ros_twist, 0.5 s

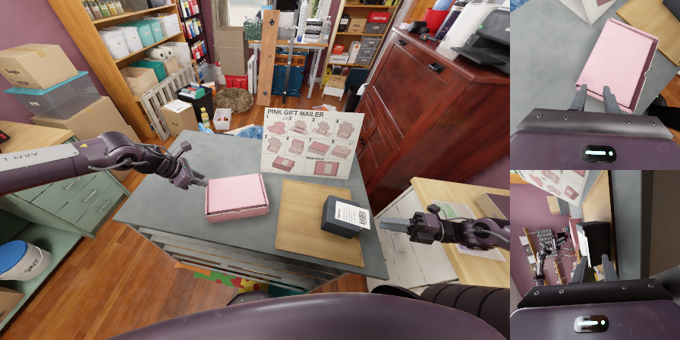R 310 -493 83, 45 82 -34, -17 -30 -94, 26. L 546 122 143, 21 -52 -83, -93 -36 -1, 30. Base. Head -9 49. Camera 132 -14 648, 65 -10 -75, -15 -99 0

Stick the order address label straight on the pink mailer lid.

right_twist: {linear: {x: 0.002, y: 0.004, z: -0.001}, angular: {x: 0.00, y: 0.00, z: 0.00}}
right_gripper: {position: 0.026}
left_twist: {linear: {x: 0.000, y: 0.005, z: 0.000}, angular: {x: 0.00, y: 0.00, z: 0.00}}
left_gripper: {position: 0.030}
cmd_vel: {linear: {x: 0.000, y: 0.000}, angular: {z: 0.000}}
head: {pan: 0.00, tilt: 0.00}
